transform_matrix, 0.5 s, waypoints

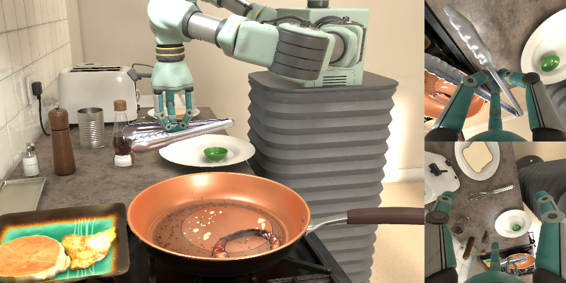R 401 -191 320, 0 0 -100, -64 77 0, 142, tips 0 -82 147, 71 41 147, -71 41 147. L 475 319 153, -3 -4 -100, 8 -100 4, 1, tips 0 15 145, 5 -2 146, -5 -3 145. Camera 537 1201 414, -16 -94 -32, -99 16 0
right matrix: -0.767 -0.641 -0.002 0.401 -0.641 0.767 0.002 -0.191 0.000 0.003 -1.000 0.320; gripper: 0.142; thumb: 0.000 -0.082 0.147; index: 0.071 0.041 0.147; middle: -0.071 0.041 0.147
left matrix: 0.996 0.082 -0.025 0.475 0.081 -0.996 -0.040 0.319 -0.029 0.038 -0.999 0.153; gripper: 0.001; thumb: 0.000 0.015 0.145; index: 0.005 -0.002 0.146; middle: -0.005 -0.003 0.145

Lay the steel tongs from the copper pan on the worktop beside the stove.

right matrix: -0.767 -0.641 -0.002 0.401 -0.641 0.767 0.004 -0.192 -0.001 0.004 -1.000 0.320
left matrix: 0.991 -0.126 0.034 0.495 -0.126 -0.992 0.000 0.295 0.033 -0.004 -0.999 0.086; gripper: 0.029; thumb: 0.000 -0.009 0.130; index: -0.025 0.015 0.116; middle: 0.024 0.013 0.118
